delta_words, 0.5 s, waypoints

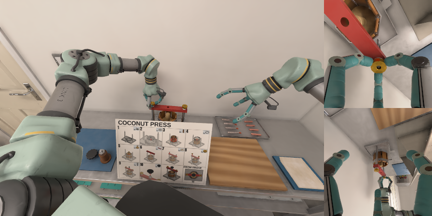R 320 357 428, -50 83 24, -75 -28 -60, 130, tips 0 -73 147, 63 36 147, -63 36 147. L -58 448 557, 0 100 0, -23 0 -97, 26, tips 0 23 132, 18 -9 132, -17 -9 131. Base. Head 26 40. Camera 641, 0 65 76, 100 0 0

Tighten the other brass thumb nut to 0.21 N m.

R right 0 close 1t500500499i500500500m501500500 L up 1 ccw 33 open 8t500504500i503498501m497498501 B500500500
